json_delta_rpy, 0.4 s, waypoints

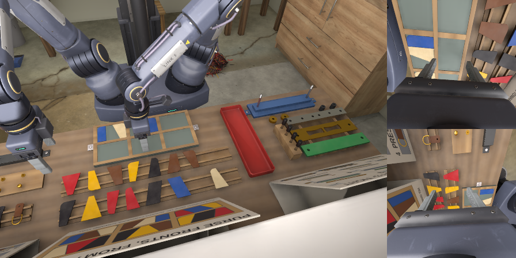R 435 -302 160, 0 1 -100, -100 0 0, 75. L 346 -67 44, 0 0 -100, 100 0 0, 75. Camera 847 -46 674, -61 18 -77, 26 97 2

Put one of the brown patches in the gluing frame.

{"right": {"position": {"x": 0.0, "y": 0.1, "z": 0.1}, "rotation": {"roll": -0.1, "pitch": 0.0, "yaw": 0.0}}, "left": {"position": {"x": 86.8, "y": 132.2, "z": -4.0}, "rotation": {"roll": 0.1, "pitch": -0.1, "yaw": 0.0}}}
